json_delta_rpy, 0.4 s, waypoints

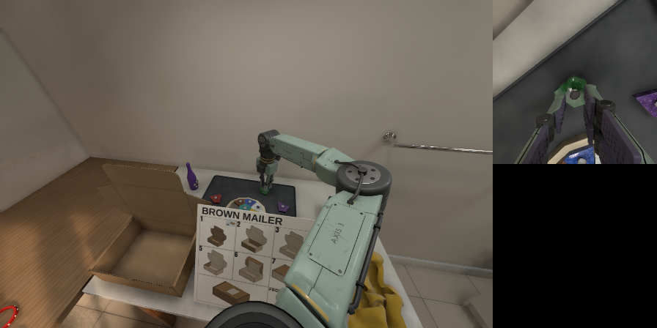R 816 -19 798, 0 0 -100, -67 -75 0, 22. Base. Camera 242 9 1361, 79 8 -61, 11 -99 0

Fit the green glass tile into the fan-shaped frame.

{"arm": {"position": {"x": 1.3, "y": -0.1, "z": -24.1}, "rotation": {"roll": -0.1, "pitch": -0.2, "yaw": 0.0}}, "base": {"forward": -0.2, "left": 0.0, "turn_left": 0.0}}
